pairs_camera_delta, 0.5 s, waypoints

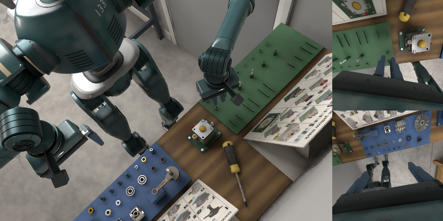R -207 115 655, 20 40 89, -72 68 -14, 110. L 164 -35 851, 20 40 89, -92 39 3, 15. Base. Camera 888, -20 -40 -89

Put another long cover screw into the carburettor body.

R: position x=+0 y=+0 z=+0 | L: position x=+120 y=-109 z=+48 | base forward=+0 left=+0 turn_left=+0.0
